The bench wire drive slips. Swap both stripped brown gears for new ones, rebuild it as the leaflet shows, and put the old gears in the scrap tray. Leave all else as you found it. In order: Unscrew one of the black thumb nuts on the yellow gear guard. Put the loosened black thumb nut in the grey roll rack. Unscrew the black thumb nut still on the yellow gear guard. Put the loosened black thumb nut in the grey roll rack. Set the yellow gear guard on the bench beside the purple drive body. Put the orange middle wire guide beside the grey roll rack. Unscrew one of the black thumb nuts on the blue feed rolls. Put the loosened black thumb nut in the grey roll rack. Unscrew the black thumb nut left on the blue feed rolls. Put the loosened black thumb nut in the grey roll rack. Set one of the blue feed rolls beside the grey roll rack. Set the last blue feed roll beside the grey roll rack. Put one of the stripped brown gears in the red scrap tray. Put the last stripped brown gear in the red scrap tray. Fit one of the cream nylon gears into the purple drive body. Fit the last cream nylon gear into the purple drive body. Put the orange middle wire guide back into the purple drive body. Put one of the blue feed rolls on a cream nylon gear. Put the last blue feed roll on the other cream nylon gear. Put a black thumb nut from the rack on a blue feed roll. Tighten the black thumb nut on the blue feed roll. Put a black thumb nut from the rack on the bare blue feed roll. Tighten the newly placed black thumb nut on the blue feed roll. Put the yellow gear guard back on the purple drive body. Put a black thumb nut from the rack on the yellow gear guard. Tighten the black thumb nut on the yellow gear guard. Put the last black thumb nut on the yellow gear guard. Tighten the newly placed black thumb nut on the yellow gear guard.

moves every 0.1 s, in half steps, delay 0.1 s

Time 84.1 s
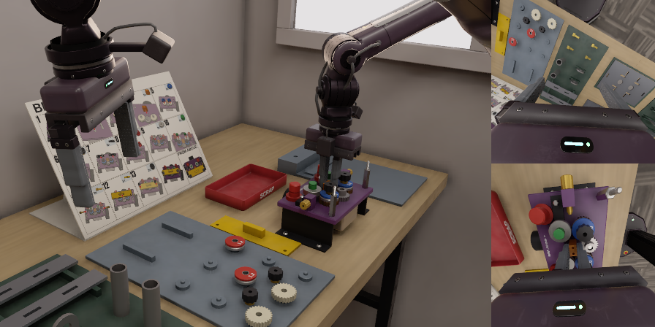C522 R552615502500600500582500443014e616506502 L464562388511599509477511403110e500477321

R503444499
R501430496
R491432486
R476442469e475472492
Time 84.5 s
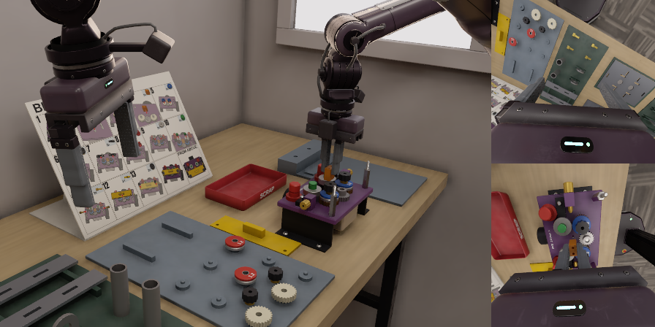C522 R552604502500600500582500443014e619502502 L464562388511599509477511403110e500477321

R449462445e447476487
R427482424e419490481
R417490411e407502474
R413494409e401500463
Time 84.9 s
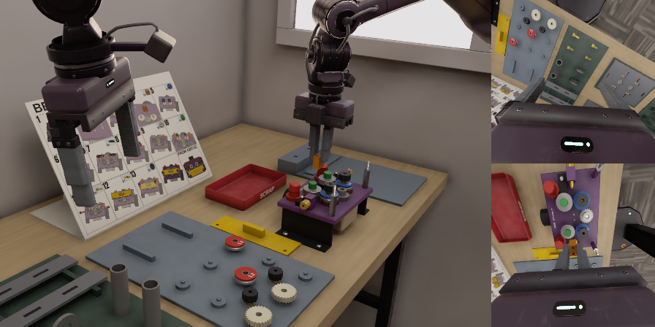C522 R541596491500600500582500443014e609498499 L464562388511599509477511403110e500477321

R413500409499500502500
R415506410
R421526412
R426548416
